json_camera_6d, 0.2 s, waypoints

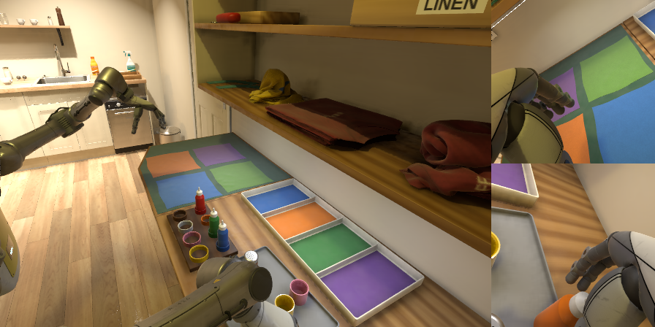R 62 399 583, -2 89 46, 98 11 -16, 59, tips 12 13 134, 26 88 135, 7 89 135, -11 44 71. L -405 -146 1127, -2 89 46, -78 27 -56, 104, tips 9 10 133, 25 -112 135, 7 -113 135, -11 -113 131. Base. Camera 699, 2 -89 -46
{"right": {"position": [0.062, 0.399, 0.583], "rotation": [0.194, -0.446, 0.874, 0.981, 0.106, -0.164], "gripper": 0.059, "thumb": [0.012, 0.013, 0.134], "index": [0.026, 0.088, 0.135], "middle": [0.007, 0.089, 0.135], "ring": [-0.011, 0.044, 0.071]}, "left": {"position": [-0.405, -0.146, 1.127], "rotation": [0.625, 0.370, -0.687, -0.780, 0.273, -0.562], "gripper": 0.104, "thumb": [0.009, 0.010, 0.133], "index": [0.025, -0.112, 0.135], "middle": [0.007, -0.113, 0.135], "ring": [-0.011, -0.113, 0.131]}, "base": [0.000, 0.000, 0.000]}

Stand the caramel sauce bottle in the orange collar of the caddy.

{"right": {"position": [0.060, 0.401, 0.583], "rotation": [0.189, -0.443, 0.876, 0.982, 0.106, -0.159], "gripper": 0.046, "thumb": [0.014, 0.020, 0.134], "index": [0.026, 0.080, 0.135], "middle": [0.007, 0.081, 0.135], "ring": [-0.011, 0.044, 0.071]}, "left": {"position": [-0.405, -0.146, 1.127], "rotation": [0.625, 0.370, -0.688, -0.781, 0.273, -0.562], "gripper": 0.104, "thumb": [0.009, 0.010, 0.133], "index": [0.025, -0.112, 0.135], "middle": [0.007, -0.113, 0.135], "ring": [-0.011, -0.113, 0.131]}, "base": [0.000, 0.000, 0.000]}
